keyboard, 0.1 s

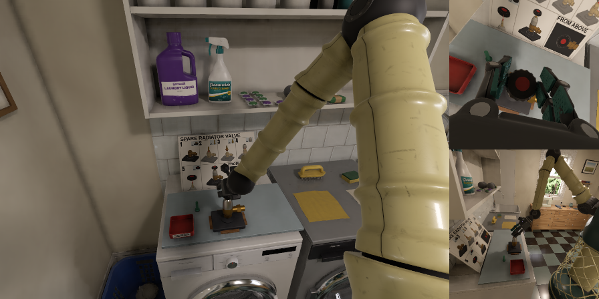R 11 569 686, -17 71 68, 97 0 25, 54. Camera 760, 0 49 87, 100 0 0

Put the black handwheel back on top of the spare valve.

> z38
